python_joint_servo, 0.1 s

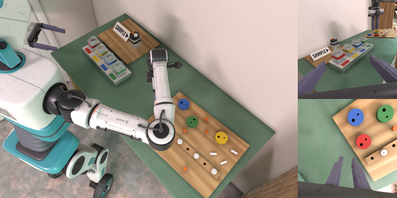R joints 84 88 -78 117 -87 95 -89, 350 -421 102, 0 0 -100, -88 -48 0, 25. L joints 41 81 -66 106 -9 44 -108, 444 202 119, 33 -92 -21, -94 -33 0, 128. Torso joints 355. Base. Camera -199 -640 996, 48 23 -84, 43 -90 0
right.servo_j([1.463, 1.540, -1.353, 2.051, -1.522, 1.665, -1.560])
right.gripper.move(0.025)
left.servo_j([0.721, 1.411, -1.146, 1.846, -0.165, 0.760, -1.880])
left.gripper.move(0.128)
torso.move(0.355)
base.move(0.000, 0.000, 0.000)

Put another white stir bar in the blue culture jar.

right.servo_j([1.438, 1.656, -1.347, 1.995, -1.521, 1.645, -1.713])
left.servo_j([0.722, 1.412, -1.146, 1.848, -0.166, 0.759, -1.879])
